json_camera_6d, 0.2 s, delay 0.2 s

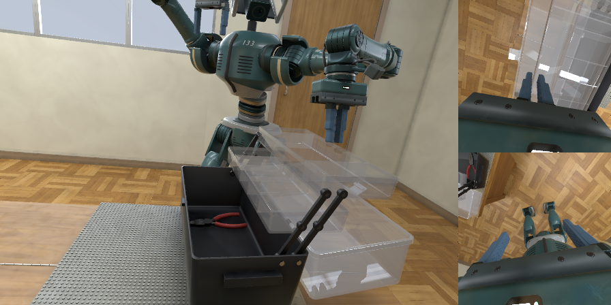R -67 -418 972, -11 95 29, -77 -27 58, 110. L 235 -34 631, -6 99 9, -97 -4 -23, 12. Camera 401, 11 -95 -29
{"right": {"position": [-0.067, -0.418, 0.972], "rotation": [-0.629, 0.160, -0.761, -0.770, -0.269, 0.579], "gripper": 0.110}, "left": {"position": [0.235, -0.034, 0.631], "rotation": [0.225, 0.106, -0.969, -0.972, -0.042, -0.230], "gripper": 0.012}}

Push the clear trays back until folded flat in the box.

{"right": {"position": [-0.067, -0.418, 0.972], "rotation": [-0.629, 0.159, -0.761, -0.769, -0.269, 0.579], "gripper": 0.110}, "left": {"position": [0.232, -0.017, 0.637], "rotation": [0.224, 0.106, -0.969, -0.972, -0.043, -0.229], "gripper": 0.012}}
